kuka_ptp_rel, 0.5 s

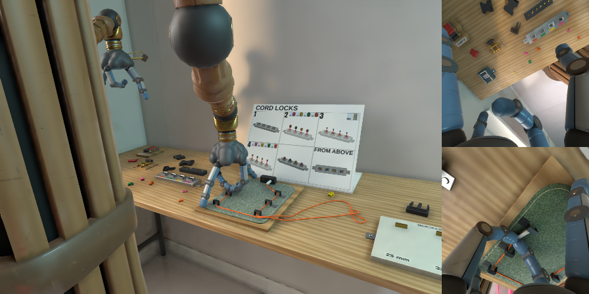R joints 12 1 -28 70 0 -70 128, 489 -125 17, 0 0 -100, -36 -93 0, 0, tips 0 -8 163, 133 0 168, -2 9 164, -134 0 167. L joints 8 9 4 106 -1 -115 78, 578 342 344, 0 0 -100, 0 -100 0, 195, tips 0 110 179, 144 0 159, 0 -110 179, 26 0 114. Torso joints 726. Base. Camera -325 -431 419, 89 36 -27, 36 -93 -8

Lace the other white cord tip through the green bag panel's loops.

R: PTP_REL {A1 0.18, A2 -0.44, A3 0.21, A4 0.47, A5 -0.22, A6 -0.06, A7 -0.32}
R: GRIP(0.6)
L: PTP_REL {A1 0.00, A2 -0.04, A3 0.00, A4 0.08, A5 0.00, A6 -0.02, A7 0.00}
